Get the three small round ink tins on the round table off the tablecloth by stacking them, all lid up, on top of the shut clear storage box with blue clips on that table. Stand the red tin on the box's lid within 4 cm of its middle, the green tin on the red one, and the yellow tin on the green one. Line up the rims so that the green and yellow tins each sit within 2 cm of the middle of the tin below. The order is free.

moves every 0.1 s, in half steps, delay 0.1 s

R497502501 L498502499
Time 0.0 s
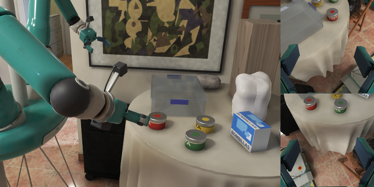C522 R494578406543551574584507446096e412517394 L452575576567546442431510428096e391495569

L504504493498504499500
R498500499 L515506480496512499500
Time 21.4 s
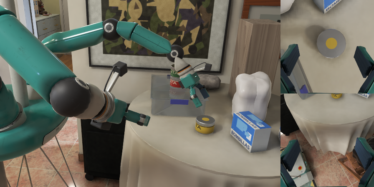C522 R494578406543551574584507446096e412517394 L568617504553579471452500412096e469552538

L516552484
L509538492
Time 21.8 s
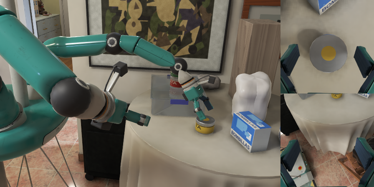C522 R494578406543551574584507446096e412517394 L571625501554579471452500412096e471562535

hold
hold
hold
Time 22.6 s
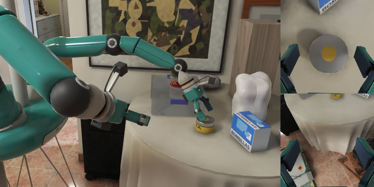C522 R494578406543551574584507446096e412517394 L571626501554579471452500412096e471563535

L495546496
L496546499501500498460
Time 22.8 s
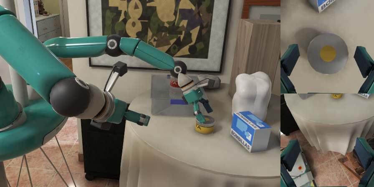C522 R493578406543551574584507446096e412517394 L571630501554579471452500412096e472566534

L496536501501500498460
L496524501500502500460
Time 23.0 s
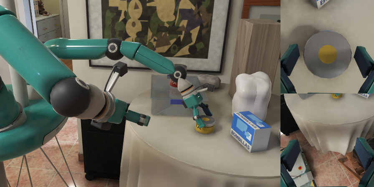C522 R494578406543551574584507446096e412517394 L571635501554579471452500412096e472568534

L496510501500500500460
L494506500500500500460
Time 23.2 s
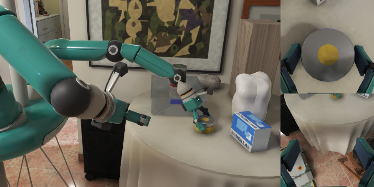C522 R494578406543551574584507446096e412517394 L571637501554579470452500412080e472570534

L496502501500500500490
L496502501500500500490
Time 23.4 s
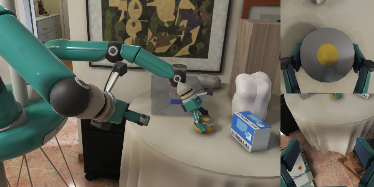C522 R493578406543551574584507446096e412517394 L571637501554579471452500412077e472570534

L496502501500500500490
hold
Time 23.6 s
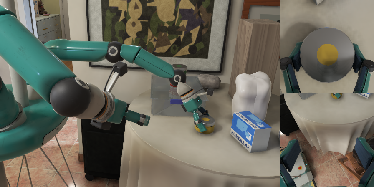C522 R494578406543551574584507446096e412517394 L571637501554579471452500412077e472570534

hold
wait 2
L496484501
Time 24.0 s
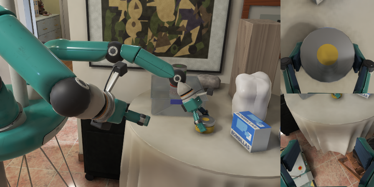C522 R494578406543551574584507446096e412517394 L571637501554579471452500412077e472570534

L496464501
L498434506499498497500
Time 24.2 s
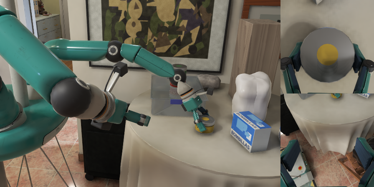C522 R494578406543551574584507446096e412517394 L571634501554579471452500412077e472567534

L492416510
L488402521500494500500
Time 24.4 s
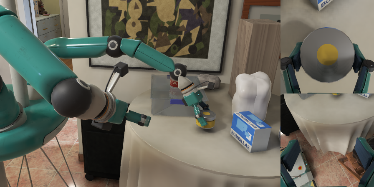C522 R494578406543551574584507446096e412516394 L571625501555578471453500412077e471560536

L485400533500490500500
L483402545500490500500
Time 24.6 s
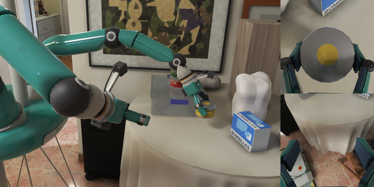C522 R493578406543551574584507446096e412516394 L570614505556578473456500410077e469551538

L481406555500490500500
L477414566500490500500
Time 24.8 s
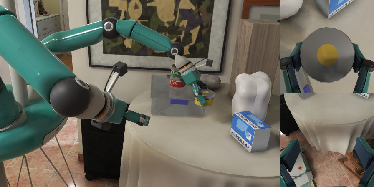C522 R494578406543551574584507446096e412517394 L568604510557578475459500409077e466542542

L474420576500490500500
L471430583500490500500
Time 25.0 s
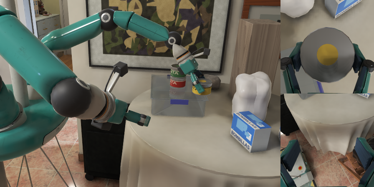C522 R494578406543551574584507446096e412517394 L565595518558578477463500407077e462534547

L471438590499488502500
L470448593501488503500
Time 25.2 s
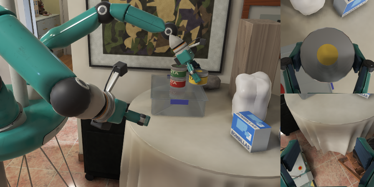C522 R493578406543551574584507446096e412517394 L562588528559578479467500406077e458529552

L469456597502490501500
L467466601500490500500
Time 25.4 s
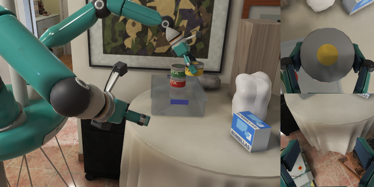C522 R494578406543551574584507446096e412517394 L559583538559579482471500404077e454524558

L467474603500490500500
L467484603500490500500
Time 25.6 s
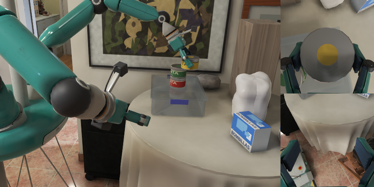C522 R494578406543551574584507446096e412517394 L556580550560578484474500403077e450521563

L469494597500490500500
L471506583
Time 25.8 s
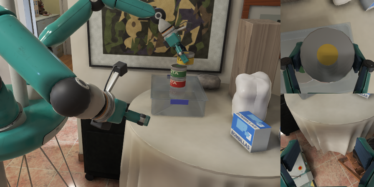C522 R493578406543551574584507446096e412517394 L552580560560578486478500402077e446519568

L477516566500496500500
L486522542
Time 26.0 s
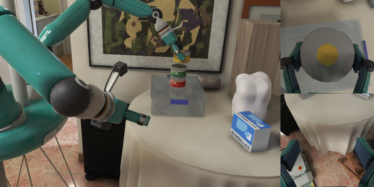C522 R494578406543551574584507446096e412517394 L550581568561578487479500402077e444519571

L491522520
L494514506
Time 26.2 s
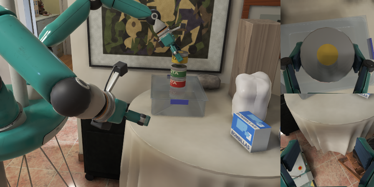C522 R494578406543551574584507446096e412517394 L549584570561578487479500402077e444519572

hold
L497500501
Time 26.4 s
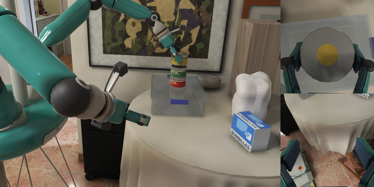C522 R494578406543551574584507446096e412517394 L549584571561578487480500402077e444519572

hold
hold
L496504499
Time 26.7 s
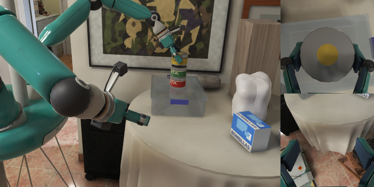C522 R494578406543551574584507446096e412517394 L549584571561579487480500402077e444520572

L496508499
L496510501
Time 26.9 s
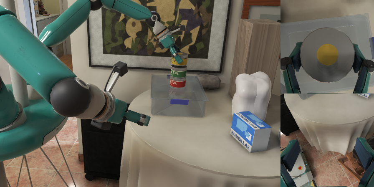C522 R494578406543551574584507446096e412517394 L549585571561579487480500402077e445520572

L497510501
L498510499
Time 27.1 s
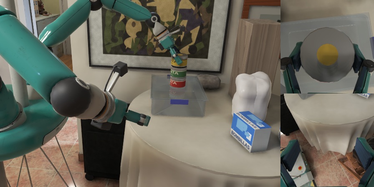C522 R494578406543551574584507446096e412517394 L549587571561579487480500402077e445520573

L498510499500500500519
hold
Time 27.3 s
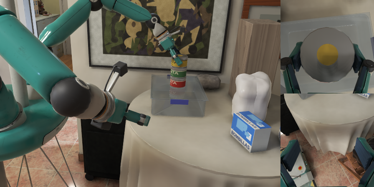C522 R494578406543551574584507446096e412517394 L549587571561578487480500402077e445520573

L497502501500500500500
hold
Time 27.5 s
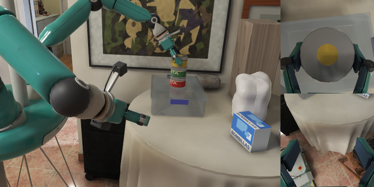C522 R494578406543551574584507446096e412517394 L549587571560579487480500402083e445521573

hold
L496500499
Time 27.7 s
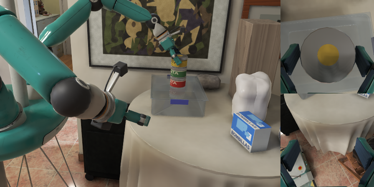C522 R494578406543551574584507446096e412517394 L550587571561579487480500402096e445520573

hold
hold
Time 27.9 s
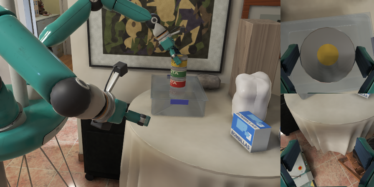C522 R494578406543551574584507446096e412517394 L549587571561578487480500402096e445520573

L496498499
L491486501
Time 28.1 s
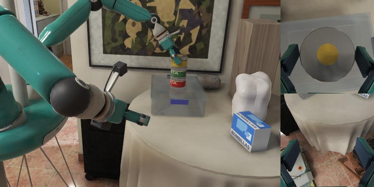C522 R494578406543551574584507446096e412517394 L549587571561578487480500402096e445520573

L484472503
L475454506
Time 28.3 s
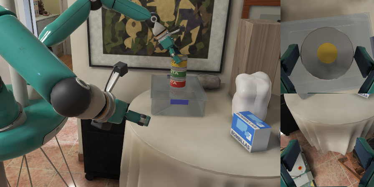C522 R494578406543551574584507446096e412517394 L548584571561578487480500402096e443518573

L464444507
L450434510
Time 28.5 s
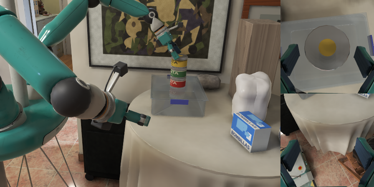C522 R494578406543551574584507446096e412517394 L545578572561578487480500402096e439515573

L441430511
L434432513
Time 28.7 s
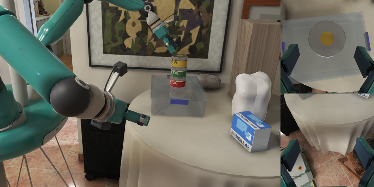C522 R494578406543551574584507446096e412517394 L538570573561578488480500402096e432510573

L432440515
L436450514
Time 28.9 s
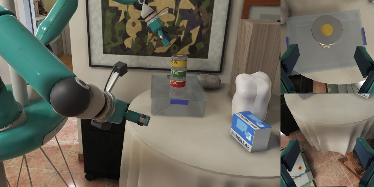C522 R494578406543551574584507446096e412517394 L531563574561578488480500402096e425505574

L445460513
L459472509
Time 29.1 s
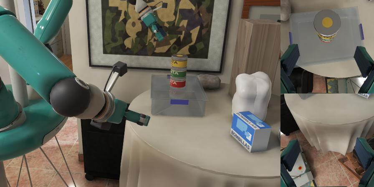C522 R493578406543551574584507446096e412517394 L525558576561578488480500402096e418503574

L470484507
L484494503
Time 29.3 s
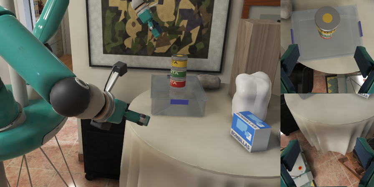C522 R494578406543551574584507446096e412517394 L522556576561578487480500402096e415501574

hold
hold
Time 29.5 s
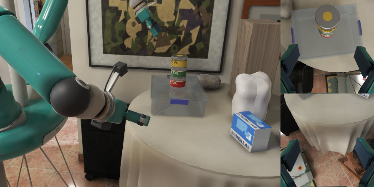C522 R494578406543551574584507446096e412517394 L521556576561578487480500402096e415501574

hold
hold
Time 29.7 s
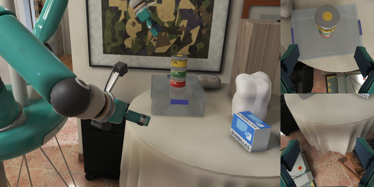C522 R494578406543551574584507446096e412517394 L521556576561579487480500402096e415501574

hold
hold
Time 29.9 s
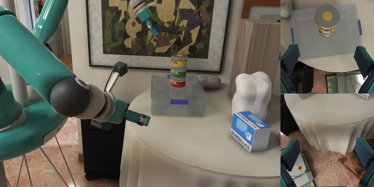C522 R494578406543551574584507446096e412517394 L521556576561579487480500402096e415501574

hold
hold
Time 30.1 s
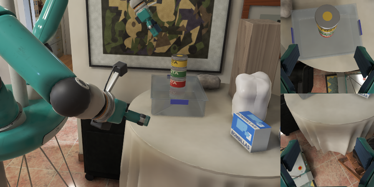C522 R494578406543551574584507446096e412517394 L521556576561579487480500402096e415501574

hold
hold
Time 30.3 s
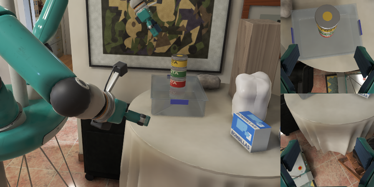C522 R494578406543551574584507446096e412517394 L521556576561579487480500402096e415501574

done
